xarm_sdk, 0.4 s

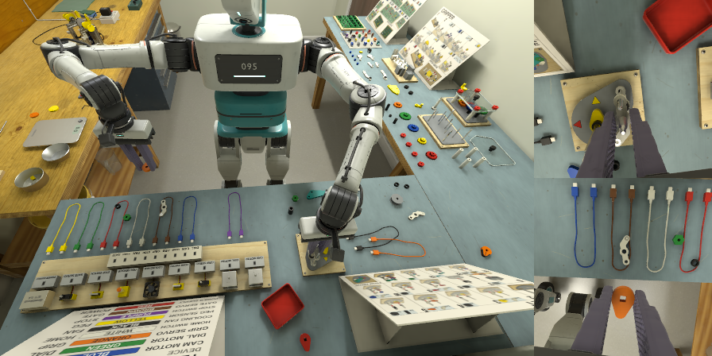R 389 -320 197, 0 0 -100, -3 -100 0, 28. L 624 190 103, 0 1 -100, 9 -100 -1, 18. Base. Camera 865 25 782, -59 4 -81, 3 100 2
right.set_servo_cartesian([389.2, -320.2, 197.0, -179.9, 0.1, -2.0])
right.set_gripper_position(183)
left.set_servo_cartesian([624.3, 190.4, 103.3, -179.7, 0.2, 4.9])
left.set_gripper_position(123)
base.move(0.0, 0.0, 0.0)

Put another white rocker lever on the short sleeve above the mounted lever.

right.set_servo_cartesian([389.3, -320.2, 196.8, -179.9, 0.1, -2.0])
right.set_gripper_position(5)
left.set_servo_cartesian([624.9, 191.0, 60.0, -179.7, 0.0, 4.9])
left.set_gripper_position(3)
base.move(0.1, 0.1, 0.0)
